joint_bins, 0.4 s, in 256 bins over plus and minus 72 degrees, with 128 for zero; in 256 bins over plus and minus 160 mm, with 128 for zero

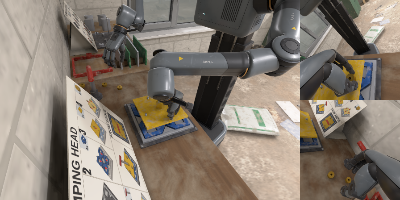R joints 36 88 -62 127 42 -41 55, 528 -255 915, 0 0 -100, 96 26 0, 45, tips 17 16 124, 26 78 125, 6 78 125, -15 78 121. L joints 57 34 -54 72 98 -105 -114, 538 133 865, 1 0 -100, 94 35 0, 8, tips 19 -28 123, 25 -60 124, 6 -45 64, -14 -43 57. Torso joints 676. Camera 907 401 1324, -51 -55 -66, -75 66 2

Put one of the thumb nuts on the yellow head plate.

128 129 128 129 129 128 128 122 128 128 128 128 128 128 128 128 128 128 128 128 157 126 79 134 133 126 62 0 128 128 128 128 128 128 128 128 128 128 128 128 126
